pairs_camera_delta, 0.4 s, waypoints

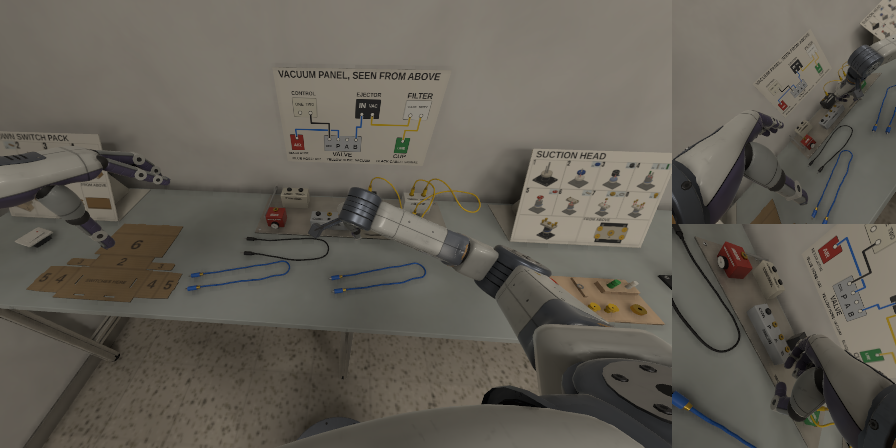R 50 17 683, 26 58 77, -32 -70 64, 12, tips 18 27 107, 17 66 108, 6 43 74, -10 40 66, -21 40 59. L -309 -24 357, 16 43 89, -42 84 -34, 96, tips 15 12 123, 21 -106 124, 4 -106 125, -13 -107 122, -28 -104 102. Base. Head -13 46. Camera 617, 0 -70 -72

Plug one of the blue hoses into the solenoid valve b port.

R: position x=-6 y=+97 z=-46 rotation rx=-8.7 ry=-13.5 rz=+24.1 thumb thumb_x=+0 thumb_y=+0 thumb_z=+0 index index_x=+0 index_y=+0 index_z=+0 middle middle_x=+0 middle_y=+0 middle_z=-1 ring ring_x=+0 ring_y=+0 ring_z=+0 little little_x=+0 little_y=+0 little_z=+0 | L: position x=+0 y=+0 z=+0 rotation rx=+0.0 ry=-0.1 rz=+0.0 | head pan=+0.1 tilt=+0.0
